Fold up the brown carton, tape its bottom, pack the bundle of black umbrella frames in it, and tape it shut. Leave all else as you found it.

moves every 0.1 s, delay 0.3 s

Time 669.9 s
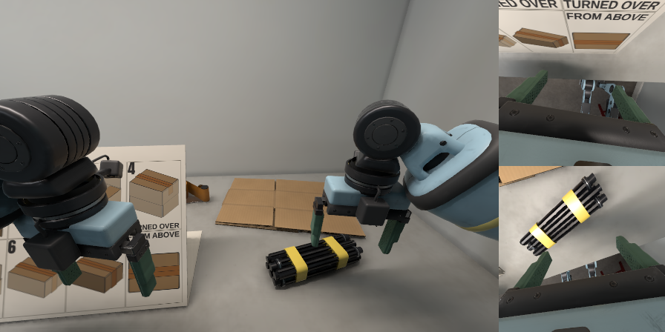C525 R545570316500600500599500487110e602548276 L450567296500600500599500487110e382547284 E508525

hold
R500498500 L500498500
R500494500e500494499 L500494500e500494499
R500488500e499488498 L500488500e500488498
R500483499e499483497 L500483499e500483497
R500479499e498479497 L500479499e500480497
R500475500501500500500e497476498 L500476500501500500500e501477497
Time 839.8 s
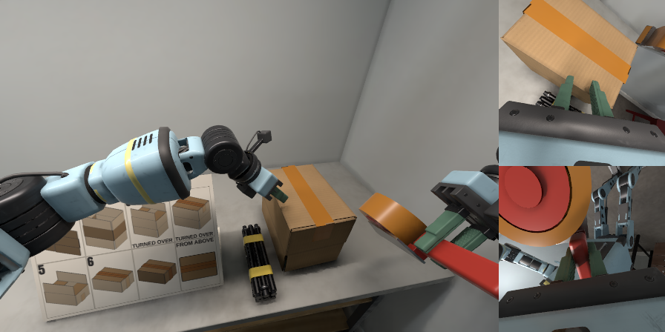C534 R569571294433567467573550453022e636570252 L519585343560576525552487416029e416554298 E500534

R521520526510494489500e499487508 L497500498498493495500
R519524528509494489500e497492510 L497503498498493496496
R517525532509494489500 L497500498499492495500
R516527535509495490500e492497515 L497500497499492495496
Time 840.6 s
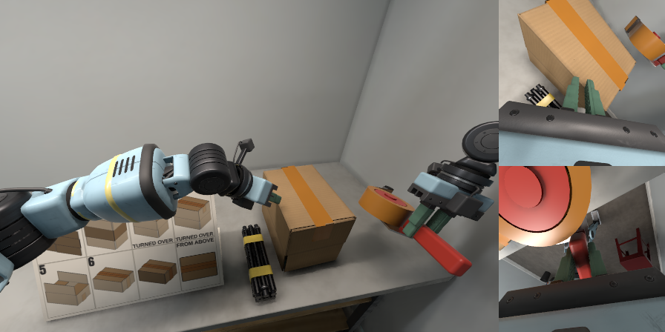C534 R589592318469593479594527482022e634562261 L516587341563568538569474432012e409559296 E500534

R512527536508495492500e487504517 L497503498498492495500
R509527537507496493500 L497504499498492495492
R507526538507497494500 L497507500499492495500e497509497
R505526537506497495500 L498510500499493495500
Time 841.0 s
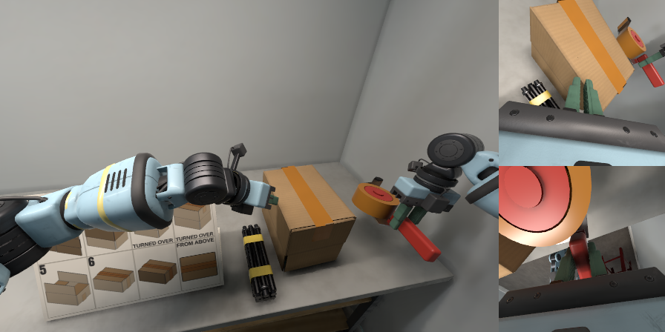C534 R596604333484598488599515492022e629564268 L514587340562565544575467442008e407562295 E500534

R504525535506497495500 L498514500498493496500
R503524533505498496500 L499516500498493496500
R502523529504498497500 L500518502499493496500
R501523525504499498500 L500520504499494496500
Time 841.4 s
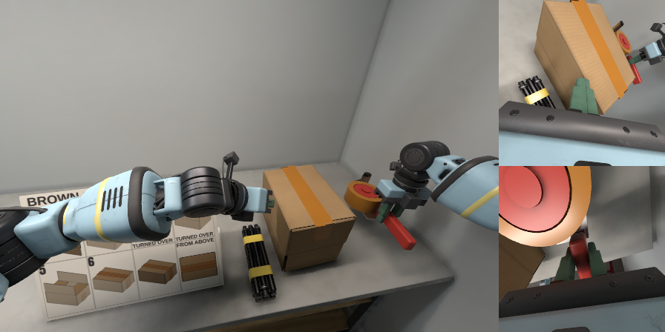C534 R600616349494600494600506499022e620567277 L513590340562561550578460452000e405567293 E500534

R499520519 L499522506499495497500
R498518514 L499522508500496498500
R497516511 L499522510500496498500e503512496
R498515508 L499522511499497498500
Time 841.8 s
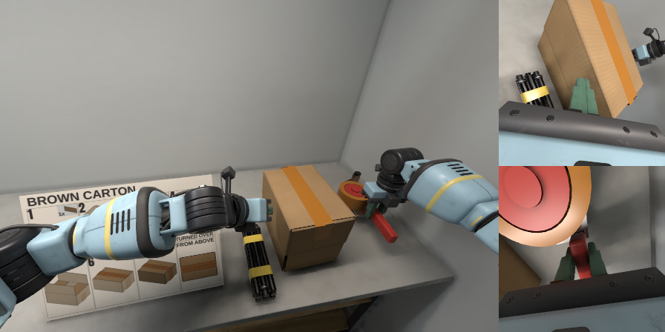C534 R602626361500600498600500502022e609569285 L513598341560559554580454461000e406575291 E500534

R499512505 L499519514500498499500
R499510502 L499516515
L499508510
L499503503
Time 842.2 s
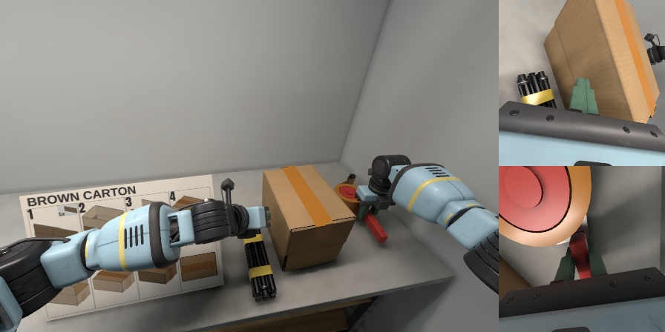C534 R601634366500600499600500502022e601571290 L513608346559557557581451466000e408581289 E500534

R500499500
hold
R500501500500500500538
hold
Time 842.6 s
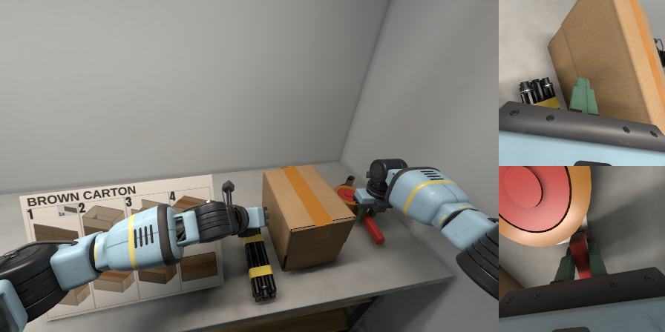C534 R601637367500600500600500502022e600572290 L513612350558557558581451467000e409582289 E500534

hold
hold
R500500500
hold
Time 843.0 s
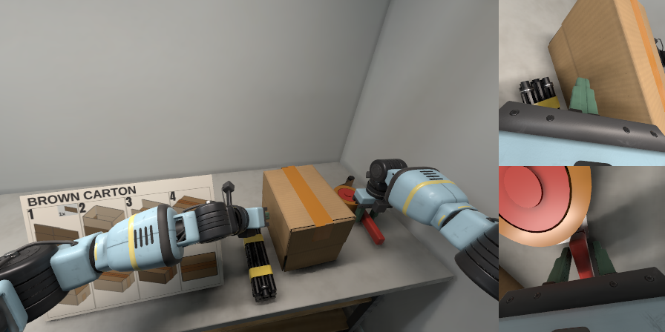C534 R601637367500600500600500502044e599572291 L513612350558557558581451467000e409583289 E500534

R499497500
R500486501
R501474501
R499471500499501501500
R496474499498503503500
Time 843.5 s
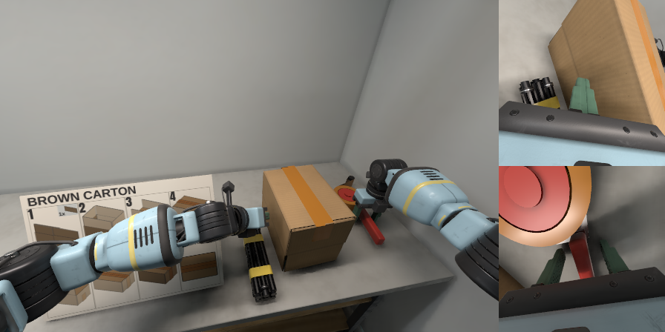C534 R601637367500600500600500502060e599572290 L512612350558557558581451467000e409583289 E500534

R492480500498506505500
R490486499497509507500
R489490498496511509500
R488492498495512510500
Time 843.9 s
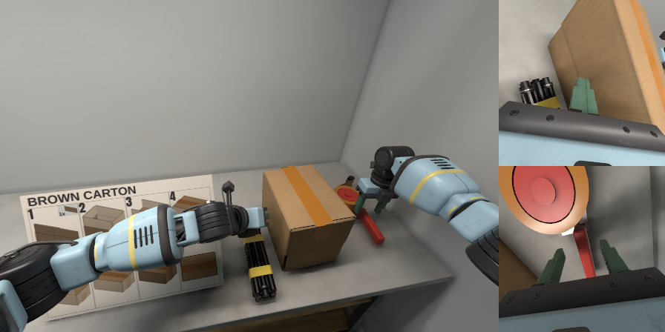C534 R600625367498600499600502500060e602567291 L512612350558557558581451467000e409583289 E500534

R488493498495513510500
R487493498496512509500
R488493497496512509500
R488493497495513510500
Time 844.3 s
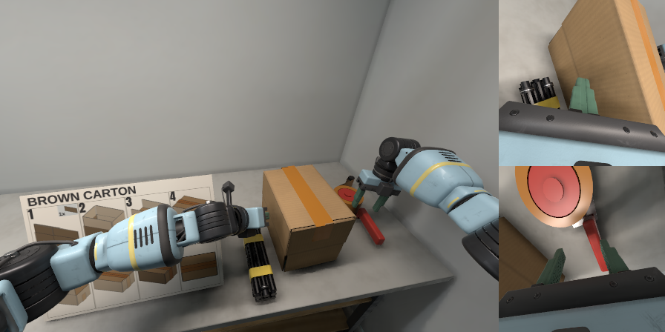C534 R596620366485599494598514483060e599565292 L512612350558557558581451467000e409583289 E500534

R488493498495513510500
R487492500496512510500
R487492499496512510500e505500498
R487492498496512510500
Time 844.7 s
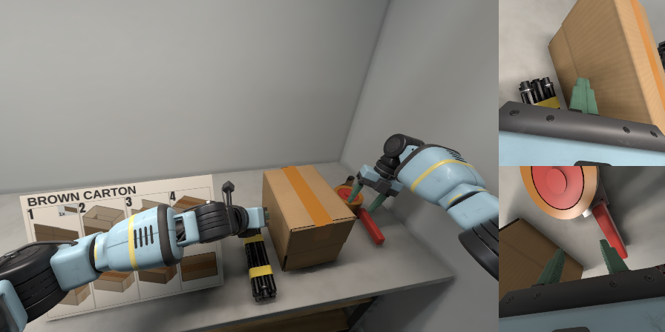C534 R590617365469595492589526463060e598565293 L512612350558557558581451467000e409583289 E500534

R488493499496512510500
R488494499495512510500
R488492500495513510500
R488492500496513510500
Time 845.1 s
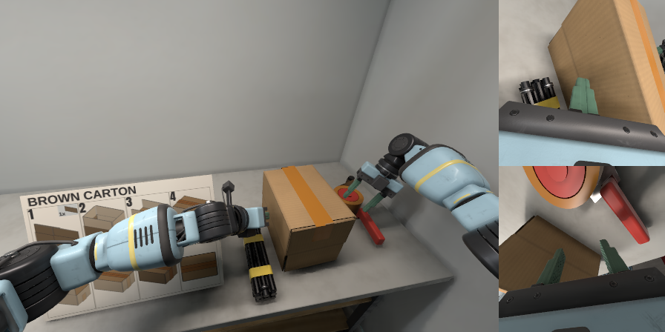C534 R584614365454589494576536446060e600565292 L512612350558557558581451467000e409583289 E500534

R487492500496512510500
R487493499496512509500
R487495499496511509500
R486497499496510509500
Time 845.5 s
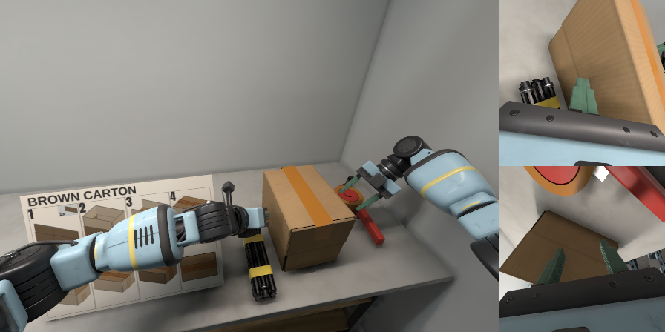C534 R579610365440580498558541430060e604569289 L512612350558557558581451467000e409583289 E500534

R484500499496510508500
R482502499497510508500
R481503499497509508500
R482504498497508507500e505512491
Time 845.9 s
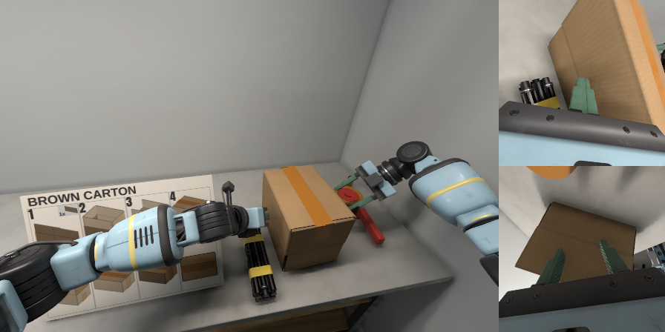C534 R573608364430571504539543419060e607574285 L512612350558557558581451467000e409583289 E500534

R489503499
hold
hold
hold
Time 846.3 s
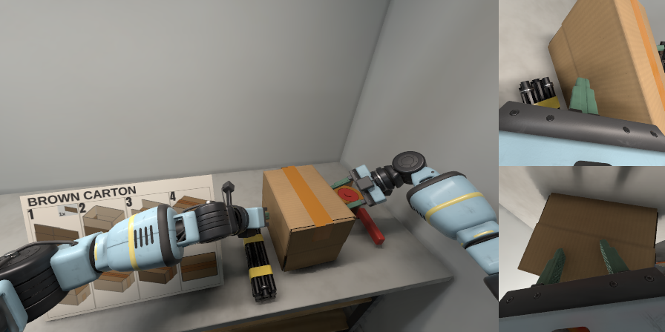C534 R565609364424564511522542412060e609581281 L512612350558557558581451467000e409583289 E500534

R495500498500501500500 L503500501500501500500
R492500496500502500500 L506500502500502500500
R493500496500502500500 L507500502
R496500498 L505500501
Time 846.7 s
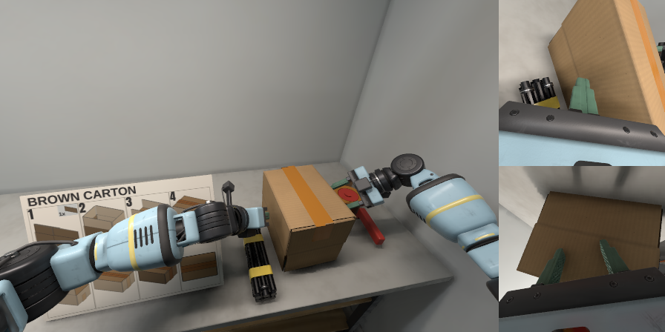C534 R564609363423563512521542412060e609581280 L513612350558557558581451467000e409583289 E500534

R497500499 L504499501
R497500499 L503499501
R496500499 L504499501
R495500498 L504499501
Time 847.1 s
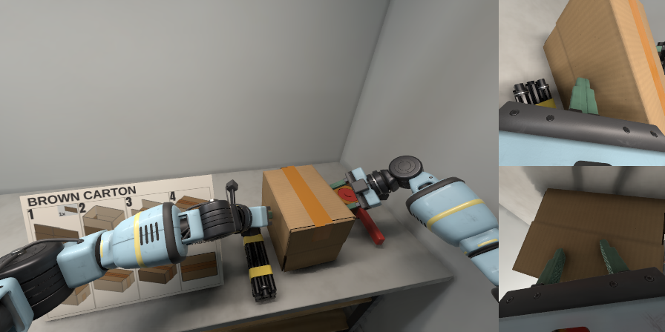C534 R561609362424563514519542411060e611583278 L515612351559557557580451466000e411582290 E500534

L504499501
R495501499
R495501499 L504499501500501499500
hold
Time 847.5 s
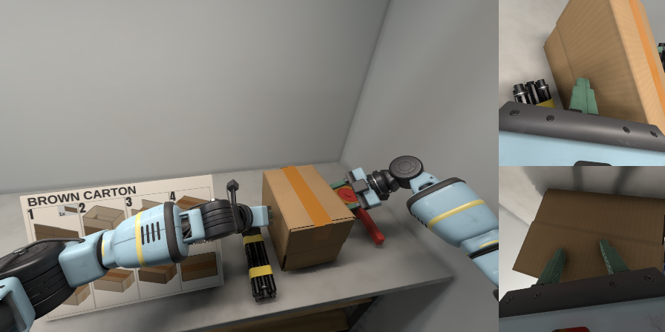C534 R561609362424563514518542411060e611583278 L515612351559557557581452466000e411582290 E500534

hold
R495489498 L504486501
R495477498 L504474501e501485507
R495471497 L505469500
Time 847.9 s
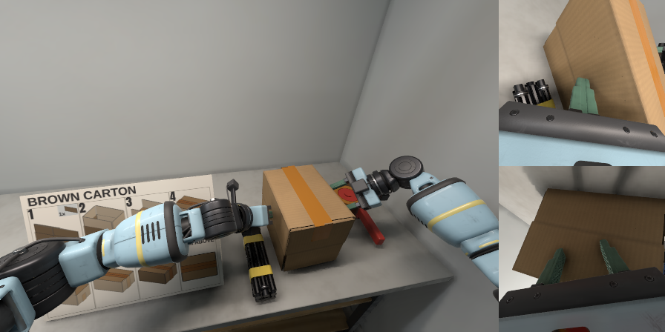C534 R561609362424563515518542411060e611583278 L515612351559557557580451466000e412582290 E500534

R495473496 L504471499
R494473496 L504472499
R494474496 L504472498
R494476495500499500500 L503473497500502499500e499484505
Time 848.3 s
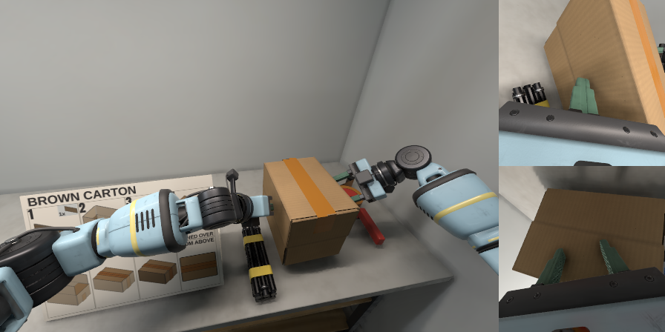C534 R561600362424563515518542411060e612580278 L515603351559558557581451466000e411577292 E500534

R494477494501499501500 L502474496
R494478494505498504500 L502476496501502499500
R494479494510497506500 L502477497
R494481494512497507500 L502478497500502499500
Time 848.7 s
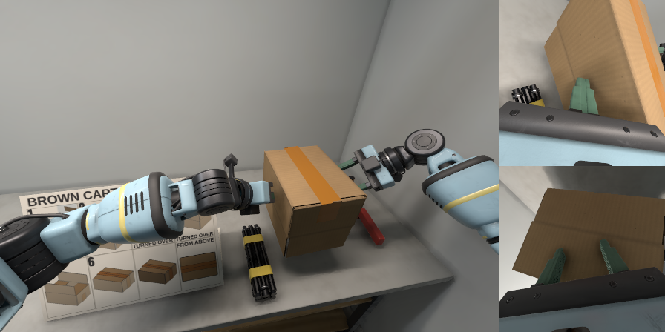C534 R561590361424563515517542411060e614576279 L515593350559558556580451466000e410571294 E500534

R494482494513497507500 L502480497
R493484493513496507500 L502482496500502499500
R493486493513496507500e506507490 L502484496500503499500e498489501
R494488493513496506500 L502487496
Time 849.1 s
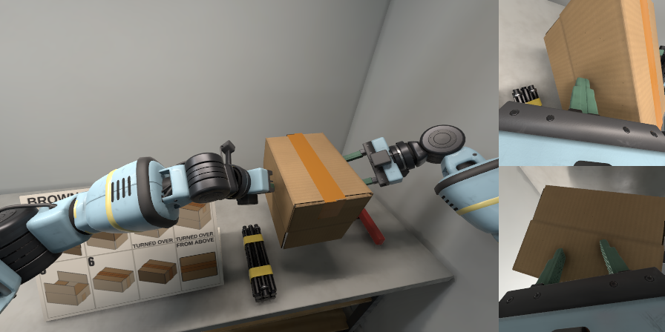C534 R560580358419554523514556418060e617577276 L514582349560558555580452464000e409566295 E500534

R494490492513496506500 L502490495500502499500
R493493492514496506500 L502491495500502499500
R493494492514496505500 L502492496501502499500
R494496491513496505500 L502494495500503499500
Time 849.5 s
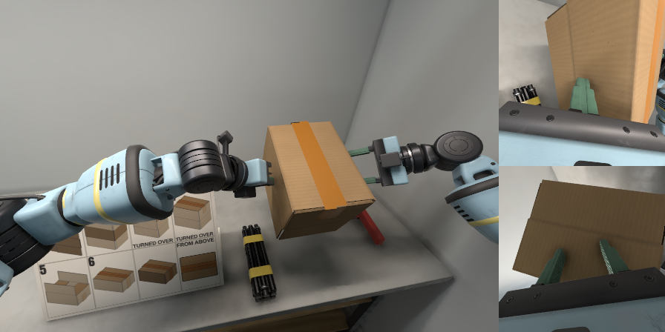C534 R560574356414541530511572431060e620580270 L513577347561558554579451462000e408562295 E500534

R494498491513496505500 L502496495500503499500
R494499491514496504500 L502498495
R493500491514495504500 L502499494500502499500
R493501491514495503500 L502500494500503499500
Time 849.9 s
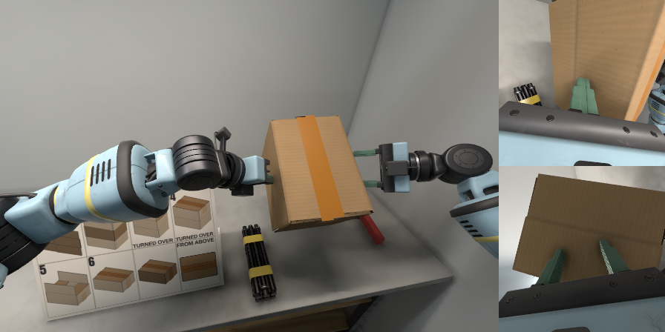C534 R559571353410527533506585448060e621586265 L512574345563558552578451460000e406561295 E500534

R494502492513496503500 L502501494
R494503492513496503500 L503501494500502499500
R494503492514495503500 L503501495500502499500
R494503492514495502500 L503501494500503499500
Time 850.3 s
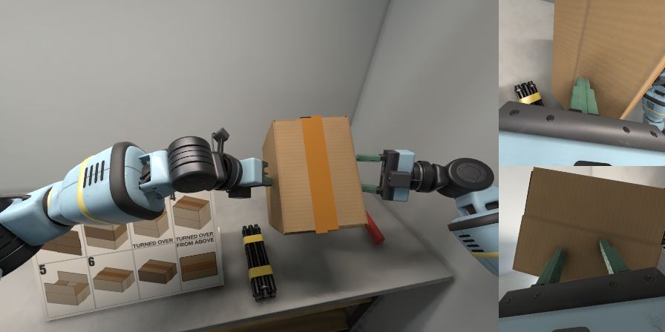C534 R558571349407515533504594466060e620592261 L512575343564558551577452458000e405561294 E500534

R494504493514495502500 L502501494
R494503493514495501500 L503501495500502499500
R495503493514495501500 L503501495500502499500
R495503494514495501500 L504501495
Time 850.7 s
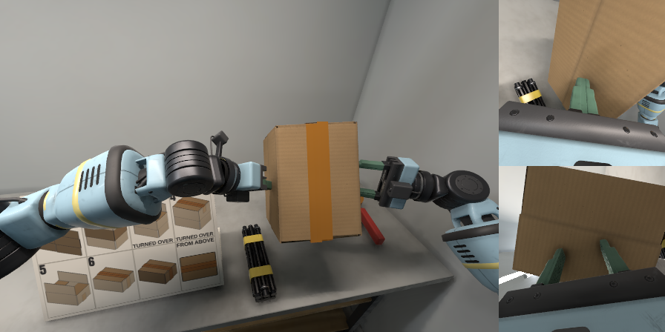C534 R558572346405505530501599486060e617598259 L511576341565558550576452457000e403562293 E500534

R495504495514495500500 L504501496500502499500
R495503495514495500500 L504501496
R495503495514495500500 L504500495500502499500
R495503495515495499500 L505501496
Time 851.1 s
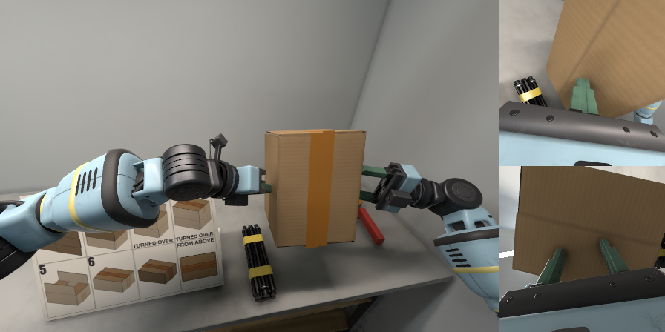C534 R557573344403497524499600507060e613602258 L511576340565558549576452456000e402563293 E500534

R495503496515495498500 L505501497500502499500
R495503497514495498500 L505501497
R495503497513496498500 L505501497
R496502498508497499500
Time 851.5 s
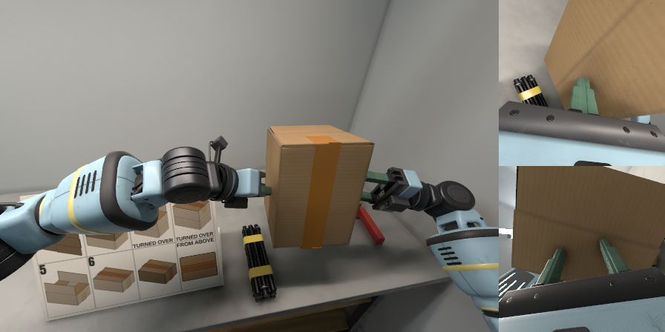C534 R557574342402493516497596528060e609604260 L511577338566558548575452455000e402563292 E500534

R496501500503499499500
L505499498
R495501500
R495501500502499499500
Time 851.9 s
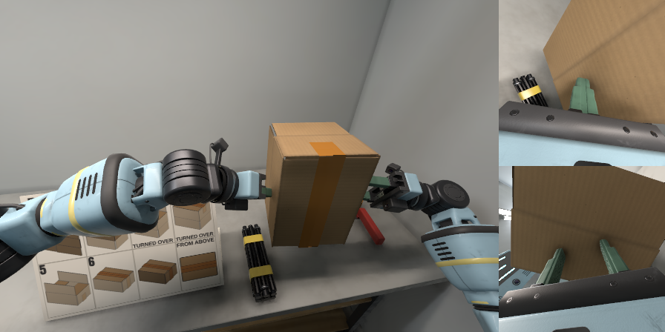C534 R557575341401491510496591541060e607605262 L511578338566558548575452454000e402564292 E500534

R496502499506498499500 L505499498
R496502499511497498500 L506500497
R496503499514496497500 L506501497
R497503500515495497500 L507501497
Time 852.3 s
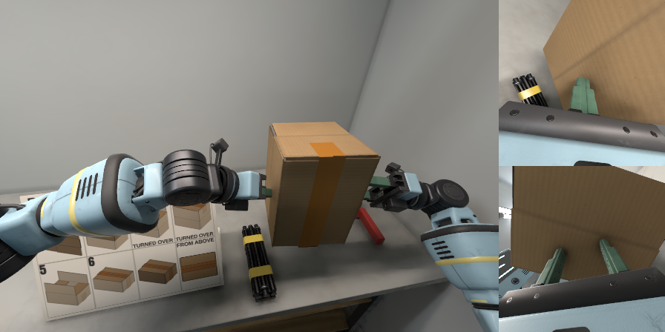C534 R557575341401492509496590543060e607604263 L511578338566558548575452455000e402564292 E500534

R497503501514495497500 L507501498
R497504501514496497500 L507501499
R497504502515496496500 L507501499500500499500
R497503502515496496500 L507502499
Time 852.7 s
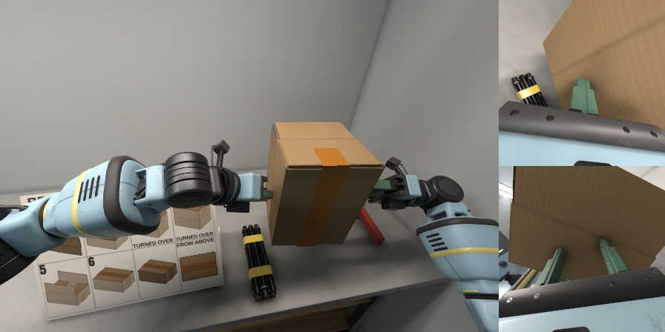C534 R558576341400493501495580560060e605603266 L512579337566558548575452455000e403564292 E500534

R498503503514496495500 L507502500500500498500
R498504503514495494500 L508502501e505500502
R498504503515494493500 L508501501500500499500
R499503503515493491500 L508500501500500499500
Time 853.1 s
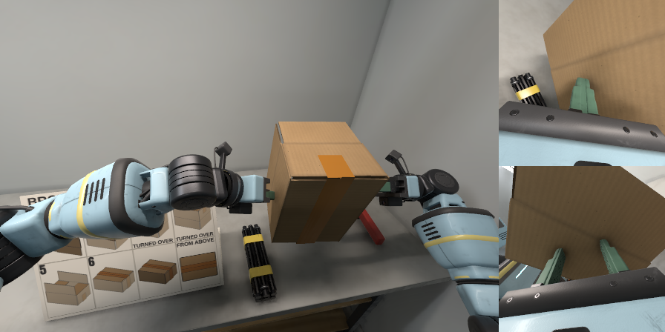C534 R559577341400497493493565575060e603600271 L513580338566558549575452455000e404565293 E500534

R499503504515493490500e505480513 L508501500500500499500
R499503504515494490500e509479510 L508501500500500499500
R500504504515494490500e509479508 L509500501500500499500
R500503505516495489500 L509500501500499498500
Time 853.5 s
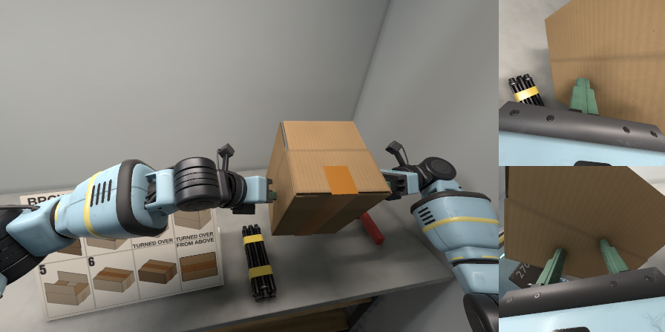C534 R561578343402510485491548587060e603593277 L514581339565558550576452457000e405565293 E500534

R499505506516496489500e505484505 L509501501
R499505506515496490500 L509502501500500499500
R500506506515497490500e507487501 L510503500500500499500
R500508506516498490500 L510505501
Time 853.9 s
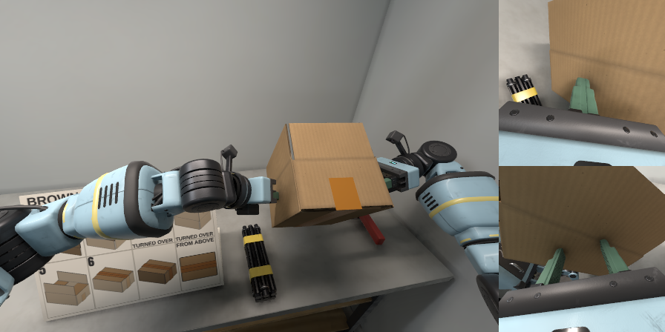C534 R562579345406528480489529595060e606584281 L516582339564558551577452459000e407566294 E500534

R500509506516498490500 L510506501500500498500
R499511505516499490500 L509507501500499499500
R498512505516500490500 L509509501
R499515505516500490500 L509511501500500498500
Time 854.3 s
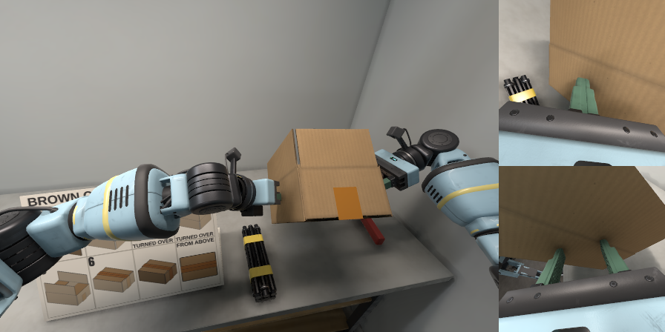C534 R565582347412545484486509599060e609578282 L518585341563558552578452460000e409567295 E500534

R498516505516500491500 L509514501500500498500
R498517505516501492500 L509515501500500499500
R498519505516501492500 L509516500500500499500
R498521505516502492500 L509518500
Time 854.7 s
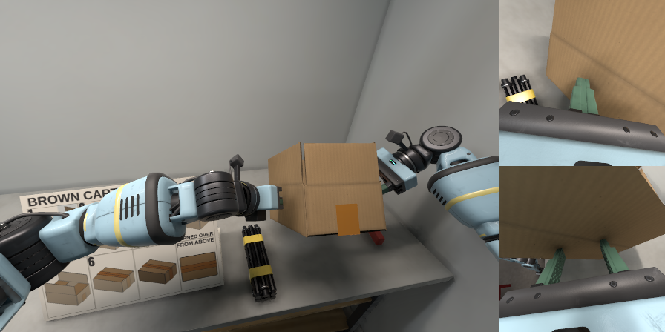C534 R566587349421561495484488598060e612578280 L519590342561558554579452462000e411570294 E500534

R498523504516503492500 L508522500500500498500e506512498
R498523503515503493500e511511481 L507522501
R497515501509501496500 L506513500500500499500
L505504499
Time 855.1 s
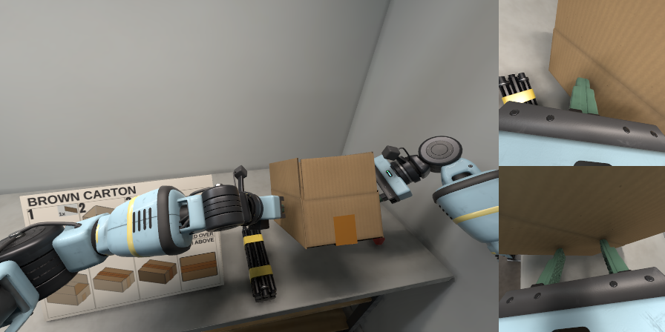C534 R568595352429570512484467593060e616582274 L521598343561558555579452463000e413575293 E500534

hold
hold
hold
R496504499504499502500 L505502499
